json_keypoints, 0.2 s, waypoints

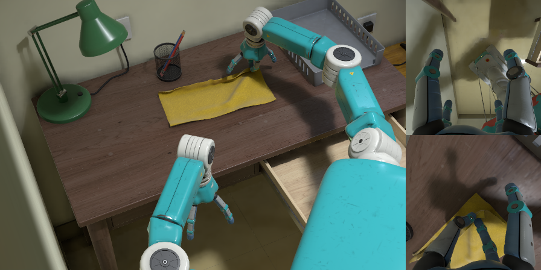R 511 -709 811, 17 -21 -96, -61 75 -27, 0, tips 0 -2 124, 75 0 122, 0 9 126, -76 0 122. L 415 -56 904, 0 0 -100, 0 -100 0, 126, tips 0 73 123, 73 0 123, 0 -73 123, -73 0 123. Camera -19 838 2197, 29 -63 -72, -93 -37 -6
{"right": {"points": [491.3, -684.1, 926.9, 517.3, -716.5, 813.9, 505.1, -701.5, 808.5], "thumb": [0.0, -2.4, 124.5], "index": [75.0, 0.0, 122.2], "middle": [0.0, 8.7, 125.6], "ring": [-75.5, 0.0, 121.7]}, "left": {"points": [415.5, -55.7, 1024.1, 415.3, -128.7, 904.1, 415.2, 17.4, 904.2], "thumb": [0.0, 72.7, 123.1], "index": [72.8, 0.0, 123.1], "middle": [0.0, -72.8, 123.1], "ring": [-72.8, 0.0, 123.1]}}

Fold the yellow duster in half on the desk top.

{"right": {"points": [490.1, -687.8, 911.1, 516.4, -721.0, 798.3, 503.9, -705.7, 792.8], "thumb": [0.0, 9.9, 117.4], "index": [75.8, 0.0, 121.7], "middle": [0.0, -11.2, 113.2], "ring": [-75.9, 0.0, 121.5]}, "left": {"points": [415.7, -55.5, 1024.0, 415.5, -128.5, 904.0, 415.4, 17.6, 904.1]}}
